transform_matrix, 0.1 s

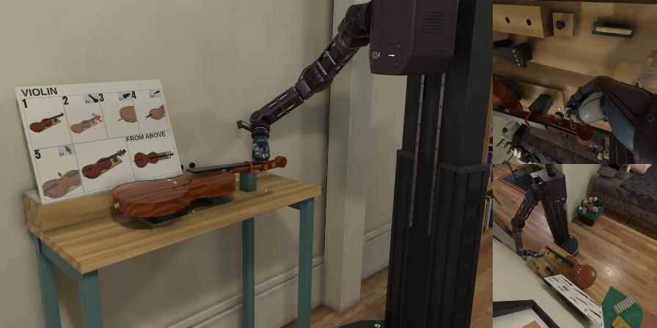R 320 -385 883, 39 92 -3, 1 -4 -100, 3, tips 13 32 105, 19 48 105, 5 47 106, -8 35 47, -18 35 43. Base. Camera 948 1014 1248, -37 -89 -24, -92 39 -1
matrix: 0.923 0.014 0.386 0.320 -0.385 -0.038 0.922 -0.385 0.027 -0.999 -0.030 0.883; gripper: 0.003; thumb: 0.013 0.032 0.105; index: 0.019 0.048 0.105; middle: 0.005 0.047 0.106; ring: -0.008 0.035 0.047; little: -0.018 0.035 0.043
base: 0.000 0.000 0.000

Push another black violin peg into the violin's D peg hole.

matrix: 0.924 0.012 0.381 0.316 -0.380 -0.037 0.924 -0.377 0.025 -0.999 -0.030 0.879; gripper: 0.000; thumb: 0.014 0.048 0.098; index: 0.018 0.040 0.103; middle: 0.004 0.038 0.102
